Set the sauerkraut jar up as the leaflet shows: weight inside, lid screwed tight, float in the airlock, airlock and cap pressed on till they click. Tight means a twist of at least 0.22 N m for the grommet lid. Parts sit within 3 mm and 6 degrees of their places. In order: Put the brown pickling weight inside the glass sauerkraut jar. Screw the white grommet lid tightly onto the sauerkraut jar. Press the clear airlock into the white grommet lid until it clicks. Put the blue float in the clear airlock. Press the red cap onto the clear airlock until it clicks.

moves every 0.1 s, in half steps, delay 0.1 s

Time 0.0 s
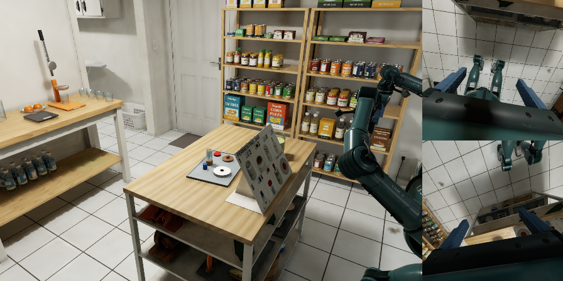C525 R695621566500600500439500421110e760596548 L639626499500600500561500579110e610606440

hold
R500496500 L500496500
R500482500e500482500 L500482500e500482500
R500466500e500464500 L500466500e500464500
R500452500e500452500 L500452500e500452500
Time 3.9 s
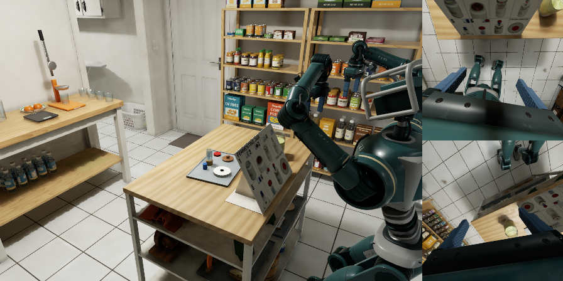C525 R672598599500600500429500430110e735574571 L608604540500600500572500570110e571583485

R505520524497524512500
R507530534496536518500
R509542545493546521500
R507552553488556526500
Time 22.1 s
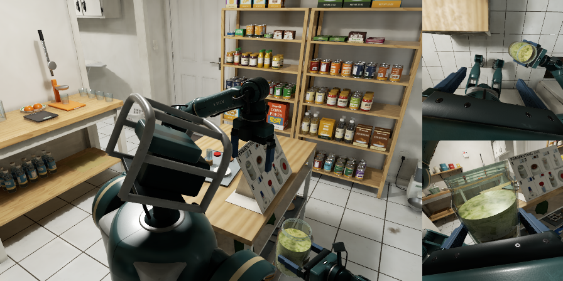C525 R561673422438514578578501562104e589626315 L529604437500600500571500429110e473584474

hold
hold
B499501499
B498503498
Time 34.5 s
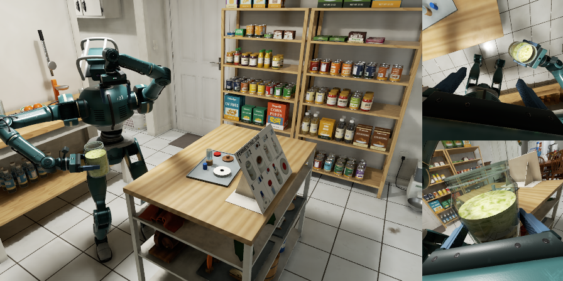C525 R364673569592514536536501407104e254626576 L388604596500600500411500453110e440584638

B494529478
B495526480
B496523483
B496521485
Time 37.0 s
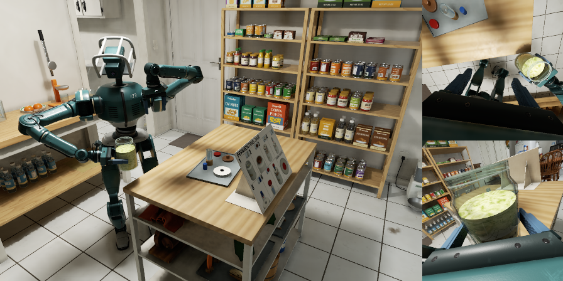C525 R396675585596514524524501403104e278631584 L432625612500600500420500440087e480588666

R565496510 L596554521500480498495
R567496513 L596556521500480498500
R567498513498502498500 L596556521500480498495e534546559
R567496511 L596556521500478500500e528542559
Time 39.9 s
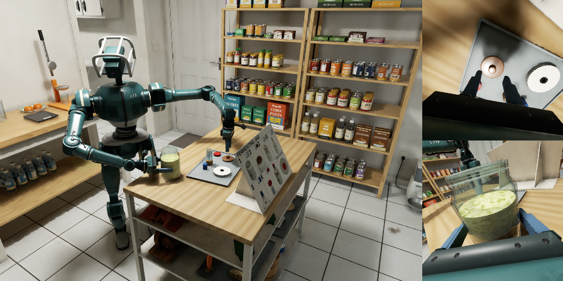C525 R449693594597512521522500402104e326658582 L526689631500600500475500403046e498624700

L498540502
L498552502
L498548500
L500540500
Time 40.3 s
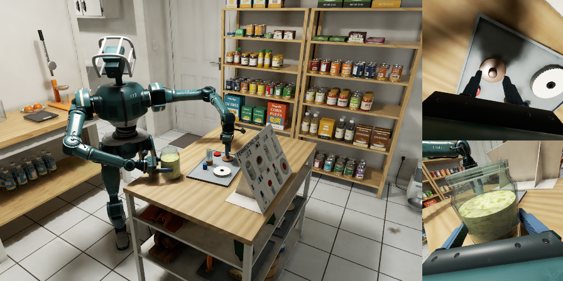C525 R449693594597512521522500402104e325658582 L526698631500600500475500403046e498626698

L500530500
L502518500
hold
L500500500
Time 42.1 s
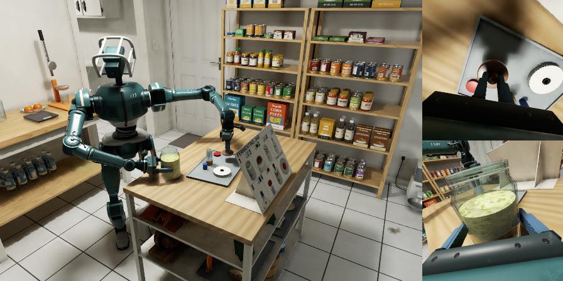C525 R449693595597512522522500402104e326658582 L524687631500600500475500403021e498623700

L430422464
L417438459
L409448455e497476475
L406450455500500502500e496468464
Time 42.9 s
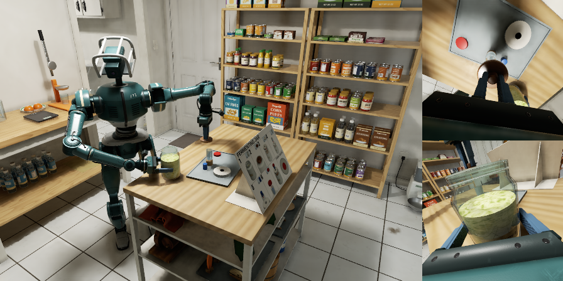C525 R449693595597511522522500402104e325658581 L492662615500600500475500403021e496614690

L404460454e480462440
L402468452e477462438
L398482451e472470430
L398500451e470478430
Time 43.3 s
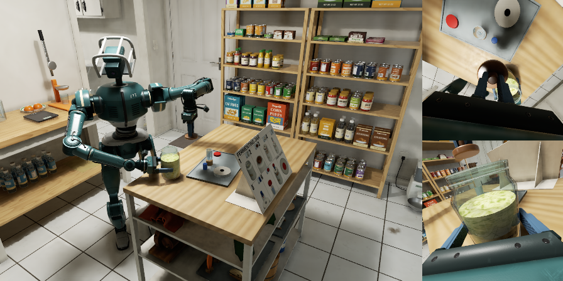C525 R449693595597511522522500402104e326658582 L469653605500600500475500403021e491605673

L406514455e470486434
L419520460e470492440
L439520470e477498454
L459516481e484498470
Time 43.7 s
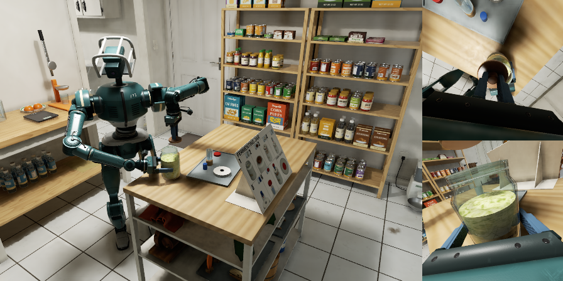C525 R449693595597511522522500402104e325658582 L451656596501600500475501403021e485603661

L480508489
hold
hold
hold
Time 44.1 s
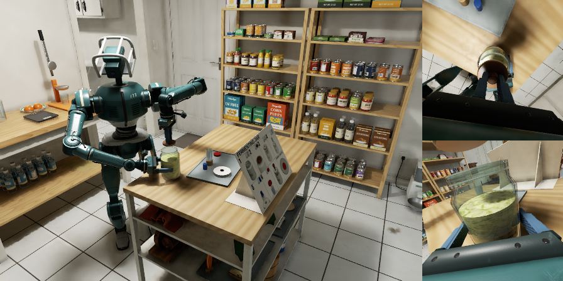C525 R449693595597511522522500402104e326658582 L447658594500600500475500403021e484603659

hold
L499514496
L497530493
L499546496
L500552498
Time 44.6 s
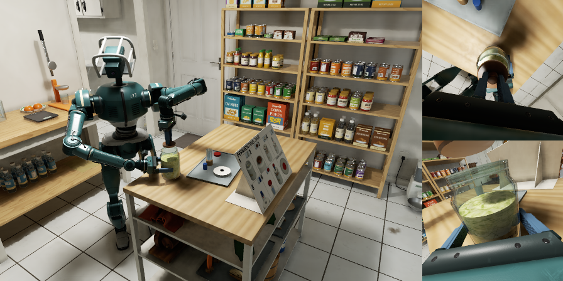C525 R449693595597511522522500402104e325658582 L446662593500600500475500403021e484605657

L500556500
L500554498
L500544500
L500534500
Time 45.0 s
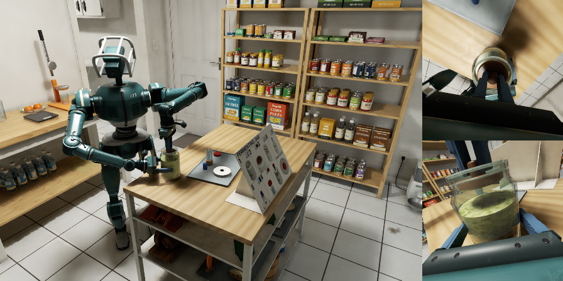C525 R449693595597511522522500402104e325658582 L446673593500600500475500403021e485610656

L500522500
L500516500
hold
hold
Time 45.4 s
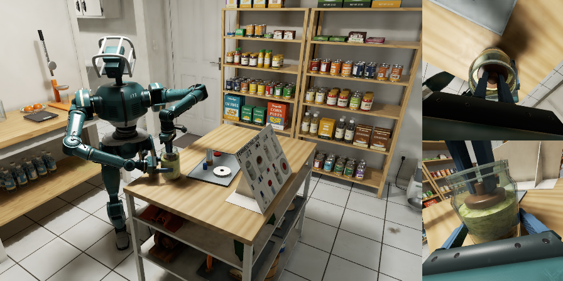C525 R449693595597511522522500402104e326658582 L446677593500600500475500403021e485611656

L500502500500500502515
L500502500500500502513
hold
L500500498
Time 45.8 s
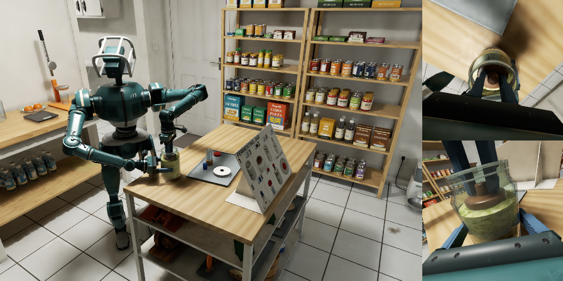C525 R449693595597511522522500402104e325658582 L446678593500600500475500403034e485611656

L502498498
L502480498
L500458500e496474507
L502430500500498500504
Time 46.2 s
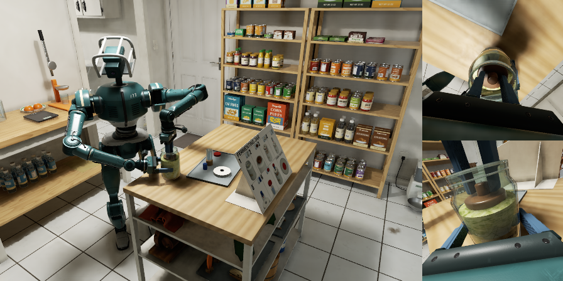C525 R449693595597511522522500402104e325658582 L446675593500600500475500403034e485609657

L512416501500490500515
L543428499500466500500
L574454498500438500517
L595484498500420500500
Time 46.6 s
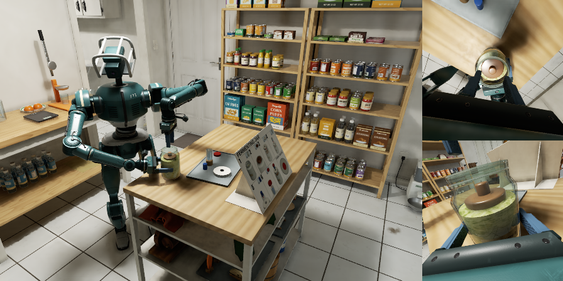C525 R449693595597511522522500402104e326658582 L452660593500600500491500400053e486604661

L602506500500410500518
L606524501502406500500e515508526
L602534500502408500514
L600544500500408498500
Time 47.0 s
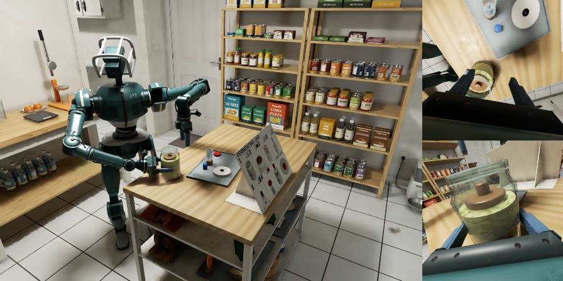C525 R449693595597511522522500402104e325658582 L473662593499600500553500415080e489606667

L598552499500408498513
L600554500500408498500
L598556499500408500511
L594558500498412500500e503524495
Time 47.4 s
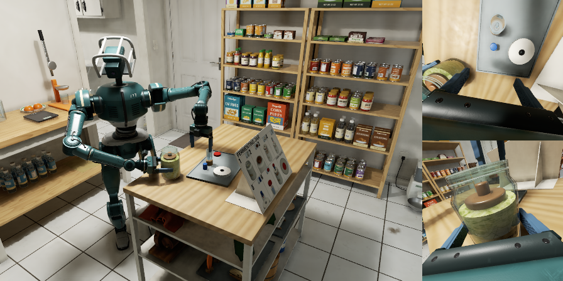C525 R449693595597512522522500402104e325658582 L493672593500600500594501466102e491612667

L588562499498422498504e499524485
L576566498500442498500
L562570499500462500500
L541560499498480500500
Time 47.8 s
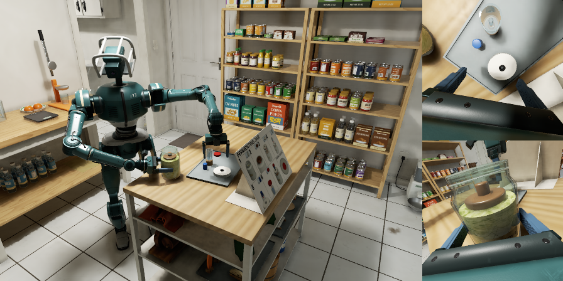C525 R449693595597512522522500402104e325658582 L511685593499600500599501516110e490618663

L525544499
L511522498500500498500
hold
hold
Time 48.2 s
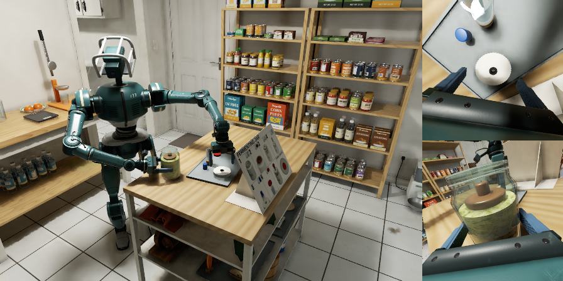C525 R449693595597512522522500402104e325658582 L515693593500600500598500522110e490622661

hold
L502522500
L502542500
L502550498
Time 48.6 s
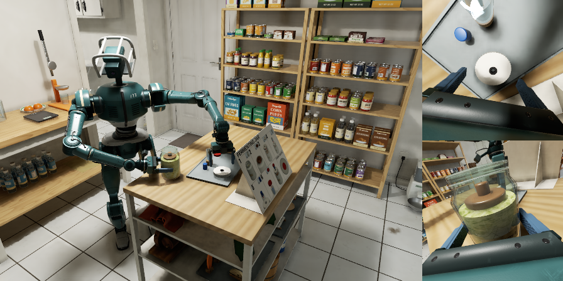C525 R449693595597512522522500402104e325658582 L515696593500600500598500522110e490624661

L502544498
L500536500
L500530500
L500516498
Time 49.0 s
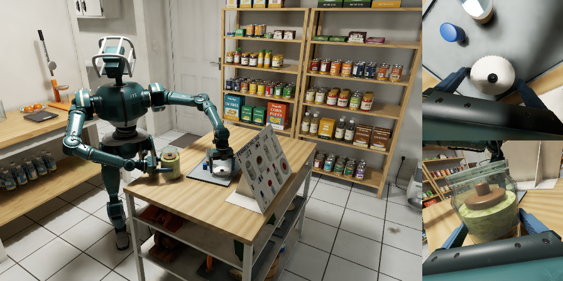C525 R449693595597512522522500402104e325658582 L515704593500600500598500522110e489628659

hold
hold
L500500500500500500460
L500500500500500500460
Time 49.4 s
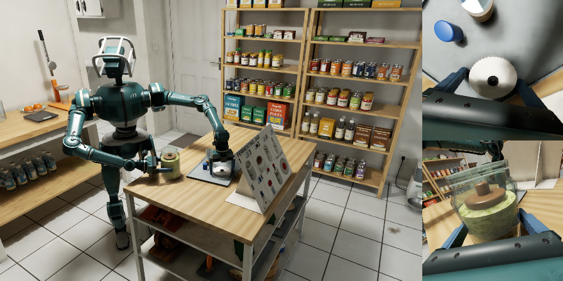C525 R449693595597512522522500402104e325658582 L516705593500600500598500521109e489628659

L502500500500500500460
L502500500500500500460
L500502500500500500460
L500502500500500500490
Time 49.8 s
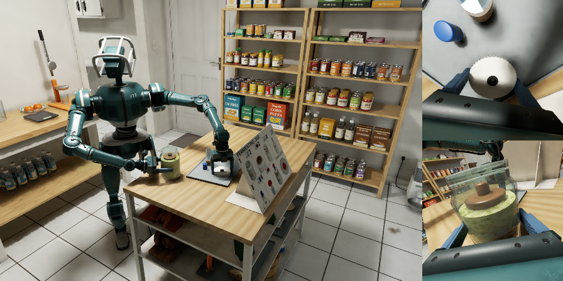C525 R449693595597511522522500402104e325658582 L516705593500600500598500521092e489628659

L500502500500500500490
L500502500500500500490
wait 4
L502482498
L500460498
L498430498500496500500
L494414501500490500500
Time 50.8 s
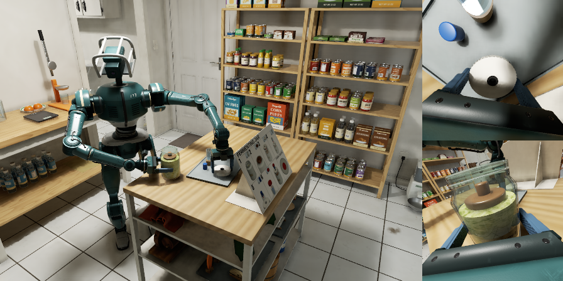C525 R449693595597511522522500402104e325658582 L515700593500600500598500522092e490624661

L480404500500474500500
L461408500500458502500e500442518
L443424500500440502500e500450518
L433444499500426502500e499458516
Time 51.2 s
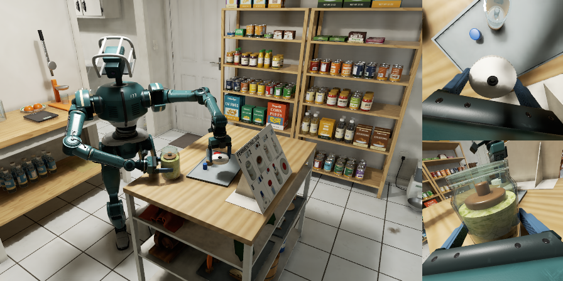C525 R449693595597511522522500402104e326658582 L510681593500600499590500543092e490614665

L426456500502420500500
L427458498502418500500
L426460500500418502500
L426460500500418502500
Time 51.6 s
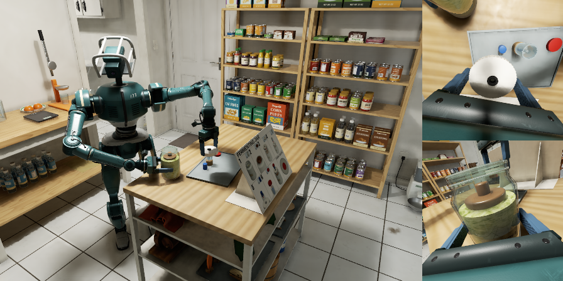C525 R449693595597511522522500402104e326658582 L495671593501600500553500585092e489607667

L426460500500418502500
L425460498500418502500e483462494
L420464499500418502500e479458493
L414470500500420502500
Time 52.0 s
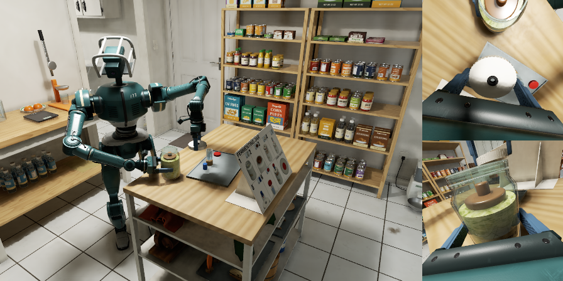C525 R449693595597511522522500402104e326658581 L479663593500600499497501600092e486599667

L404488499502426502500
L398504500502436502500
L402516499500450500500
L412522499500464500500
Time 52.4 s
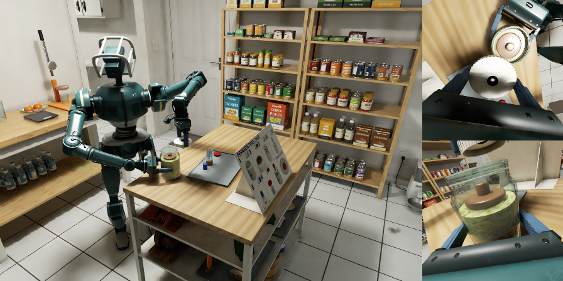C525 R449693595597511522522500402104e326658582 L459661593500600500450500587092e481593662

L434522500500476502500
L455516500500484502500
L480508500
L492504500
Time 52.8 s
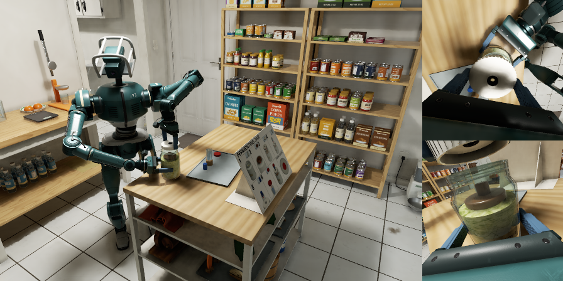C525 R449693595597511522522500402104e326658582 L447665593500600499436501577092e478592659

hold
hold
L502500498
hold
L502504498
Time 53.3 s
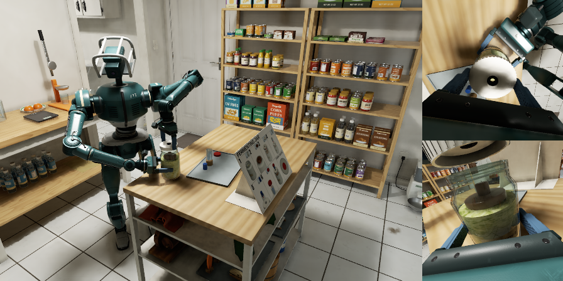C525 R449693595597511522522500402104e325658582 L446665593500600499436501577092e478592658

L502508498502500500500
L502514498
L500518498
L500520500
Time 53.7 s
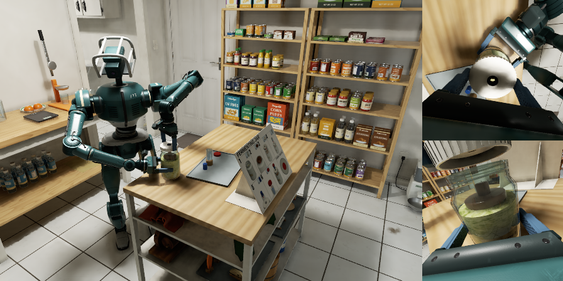C525 R449693595597511522522500402104e325658582 L447667593500600500436500577092e478593657

L500520500
L500518500
L500512500
L500508498498520500500
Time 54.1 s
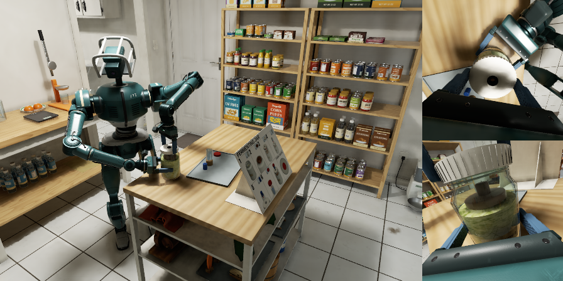C525 R449693595597511522522499402104e326658582 L446670593500600501436499577092e478594657

L502508498498558500500
L502508498498588500500
L502506498498598500500
L500506498498598500500
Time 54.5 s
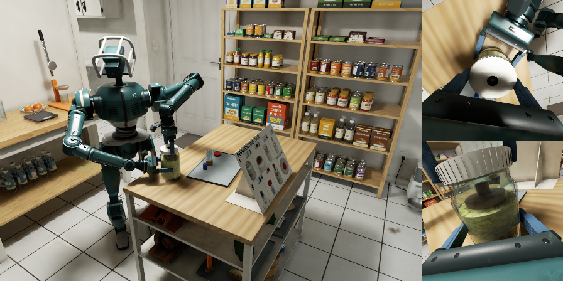C525 R449693595597511522522499402104e326658582 L446670593500600501475499597092e480597657

L500506498498598500500
L500506498498600500500
L500506498498600502500
L500506498498600502500
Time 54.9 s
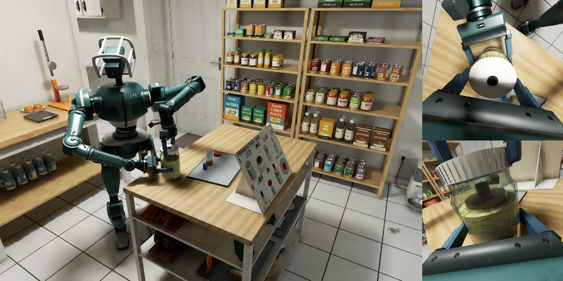C525 R449693595597511522522499402104e326658582 L446670593500600501543499590092e482601657

L500506498500600502500
L500506498500600502500
L500506498500594502500
L500506498500572502500
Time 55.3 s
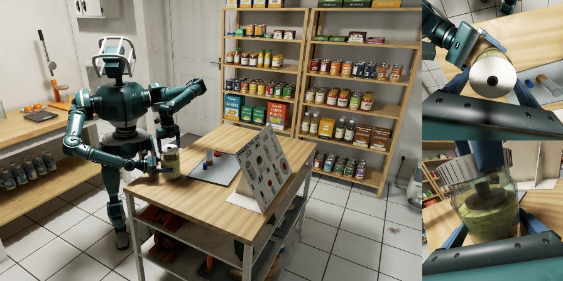C525 R449693595597512522522500402104e326658582 L446671593500600501591499540092e483605657

L500506498500550502500
L500506498500538502500
L500506498500534502500
L500506498500534502500
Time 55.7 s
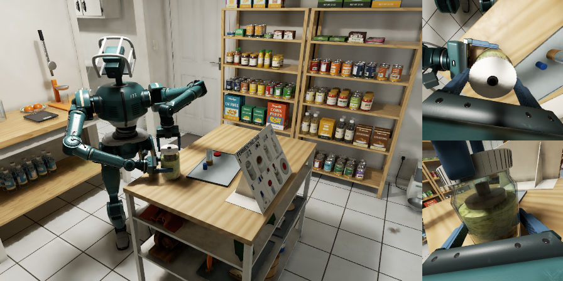C525 R449693595597512522522500402104e326658582 L446671593501600501600499506092e484606656

L500508498500534502500
L500506498500534502500
L500508498500532502500
L500508498500532502500
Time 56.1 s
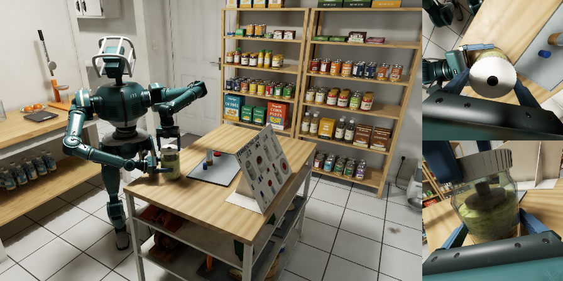C525 R449693595597512521522500402104e326658582 L446671593501600500598499483092e484607656

L500506498500534502500
L500506498500534502500
L500506498500534502500
L500508498500534502500
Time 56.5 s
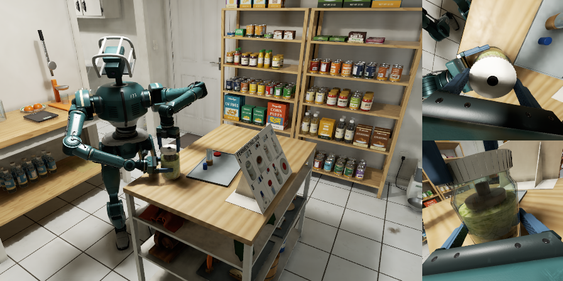C525 R449693595597512522522500402104e326658582 L446671593501600500592499460092e484608656

L500508498500534502500
L500506498500532502500
L500506498500532502500
L500508498500534502500
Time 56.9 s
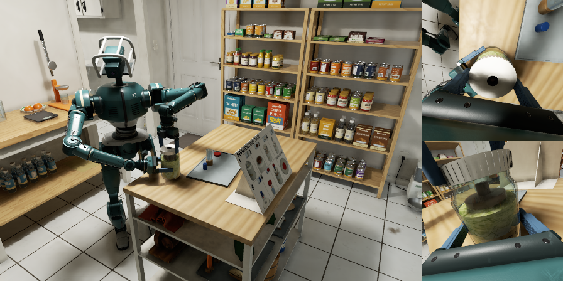C525 R449693595597512521522500402104e326658582 L446671593501600500580499440092e485609657

L500506498500534502500
L500508498502534502500
L500508498502534502500
L500506498502542502500
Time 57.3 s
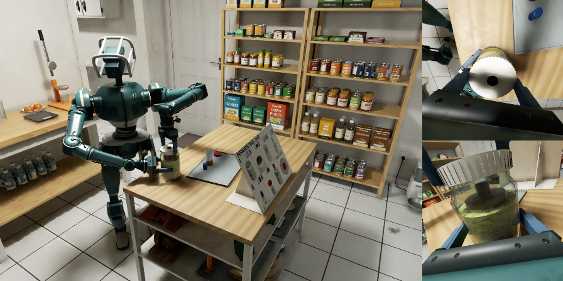C525 R449693595597512522522500402104e326658582 L446671593501600500564499423092e485610657

L500506498502566502500
L500508498502584502500
L500508498502572500500
L500508498502550500500
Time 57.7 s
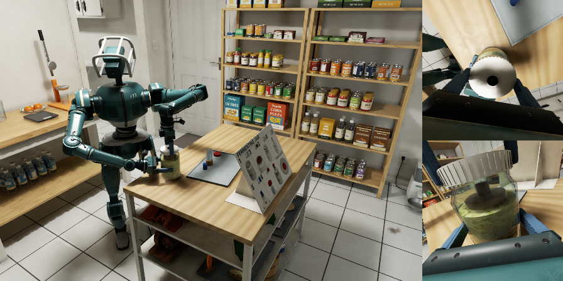C525 R449693595597512521522500402104e326658582 L446671593500600500522500402092e486612656

L500508498502536500500
L500508498502534500500
L500506498502534500500
L500506498502534500500
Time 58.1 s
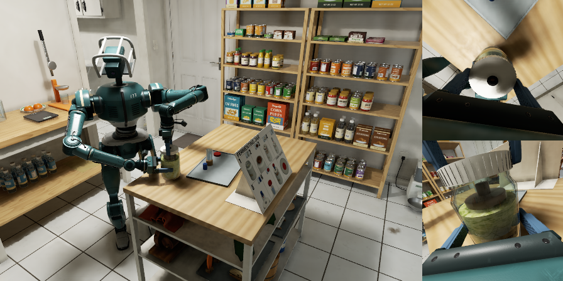C525 R449693595597512521522500402104e326658582 L446671593500600500495500400092e486613656

L500508498502540500500
L500508498502562500500
L500508498502584500500
L500508498500596500500
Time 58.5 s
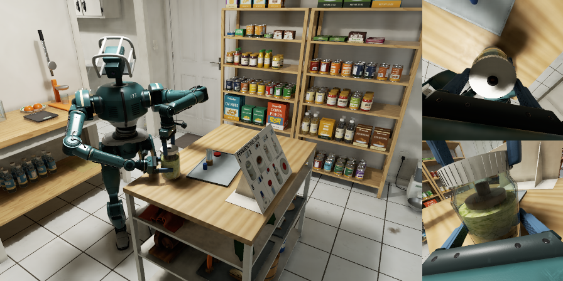C525 R449693595597512521522500402104e326658582 L446671593500600500460500408092e486615656

L500506498500600500500
L500506498500600500500
L500506498500600500500
L500508498500600500500
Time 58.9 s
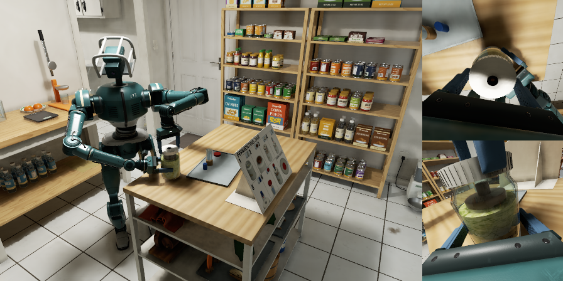C525 R449693595597512521522500402104e325658582 L446671593500600500410500456092e486617656

L500506498500598500500
L500506498500594500500
L500506498500564500500
L500506498500528500500
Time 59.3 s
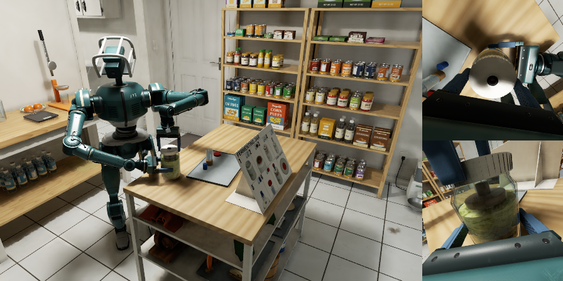C525 R449693595597512522522499402104e326658582 L446671593500600500402500521092e487619656

hold
hold
L500500498500500500514
L500502498500494500512
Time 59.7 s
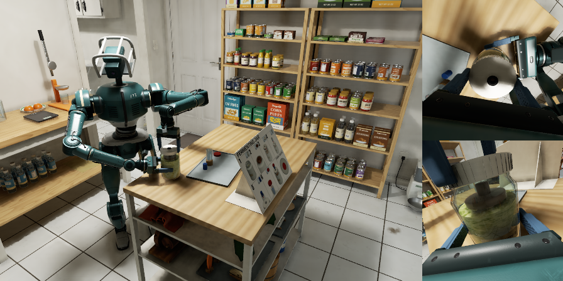C525 R449693595597512521522499402104e326658582 L446671593500600500404500526092e487619656

L500502498500456500500
L500502500500414500500
L500500500500392500500
L502500500500388500500
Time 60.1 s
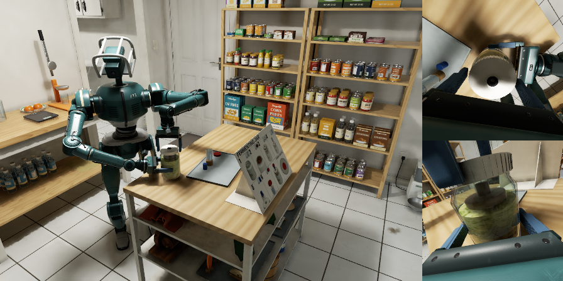C525 R449693595597512522522499402104e325658582 L446672593500600500400500496104e487619656

L502500498500388500500e498488500
L500500498500388500500
L500498500500388500500
L500500500502388500500
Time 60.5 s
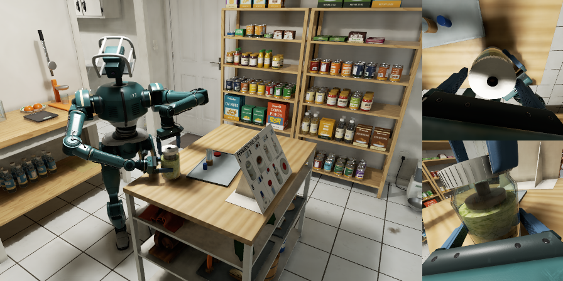C525 R449693595597512522522499402104e326658582 L447671593500600500441500419104e486617656

L500500500502388500500e498492500
L500502500500388500500
L500500500500388500500
L500500498500388500500e498486502
